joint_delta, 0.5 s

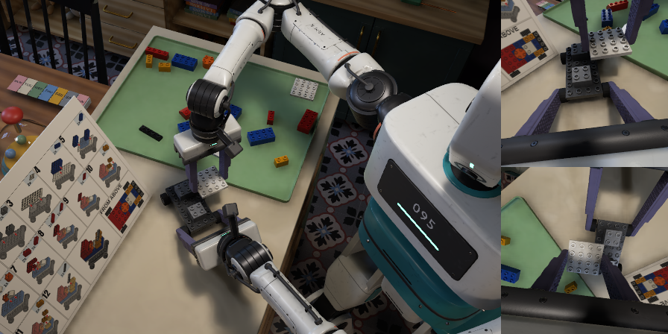R joints 62 91 -62 126 -90 90 -53, 320 -393 82, 0 0 -100, 100 -3 0, 63. L joints 75 -12 -102 72 85 -27 -8, 372 -330 20, -1 -76 -64, -100 1 0, 89. Torso joints 356. Base. Camera 658 230 1110, -34 -48 -81, -85 52 5

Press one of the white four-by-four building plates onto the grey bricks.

R518347516430459566563490 L500500500500500500500490 B500500500
